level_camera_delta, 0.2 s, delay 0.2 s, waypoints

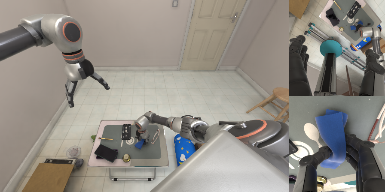R -16 914 469, 0 100 0, 97 0 -25, 11, tips 0 -15 145, 23 12 147, 0 14 147, -23 12 147. L -225 331 374, 0 100 0, 83 0 56, 126, tips 0 76 145, 23 -74 147, 0 -74 147, -23 -74 147. Base. Head -34 43. Camera 935, 0 68 73, 100 0 0

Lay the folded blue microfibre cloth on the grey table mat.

R500501500500498500537t500480500i500520500m500518500r500520500 L500500500500500500500 B500500500 E498500
